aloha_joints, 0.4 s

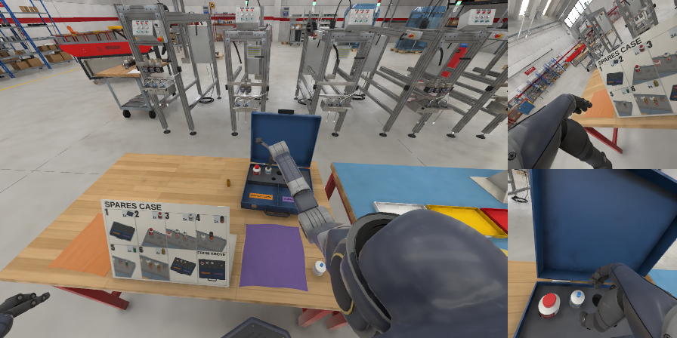R joints 33 48 -26 55 -1 -61 58, 671 -449 119, 29 13 -95, 50 -86 4, 52, tips 15 13 124, 24 80 125, 6 80 125, -10 40 66, -22 39 60. L joints 38 5 17 140 40 -105 -30, 339 325 241, 26 0 -97, -97 0 -26, 96, tips 15 12 123, 21 -106 124, 4 -106 125, -13 -107 122, -28 -104 102. Torso joints 635. Base. Head -28 42. Camera 107 -40 704, 65 -35 -67, -47 -88 0
[0.663, 0.082, 0.291, 2.452, 0.703, -1.827, -0.519, 1.00, 0.015, 0.012, 0.123, 0.021, -0.106, 0.124, 0.004, -0.106, 0.125, -0.013, -0.107, 0.122, -0.028, -0.104, 0.102, 0.578, 0.830, -0.453, 0.968, -0.016, -1.067, 1.009, 0.54, 0.015, 0.013, 0.124, 0.024, 0.080, 0.125, 0.006, 0.080, 0.125, -0.010, 0.040, 0.066, -0.022, 0.039, 0.060, 0.635, 0.000, 0.000, 0.000, -0.490, 0.732]

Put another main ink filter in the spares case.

[0.664, 0.081, 0.291, 2.453, 0.704, -1.828, -0.520, 1.00, 0.015, 0.012, 0.123, 0.021, -0.106, 0.124, 0.004, -0.106, 0.125, -0.013, -0.107, 0.122, -0.028, -0.104, 0.102, 0.662, 0.703, -0.447, 1.257, -0.001, -1.209, 0.926, 0.65, 0.015, 0.007, 0.124, 0.024, 0.087, 0.125, 0.006, 0.086, 0.125, -0.010, 0.040, 0.066, -0.021, 0.039, 0.060, 0.635, 0.000, 0.000, 0.000, -0.490, 0.732]
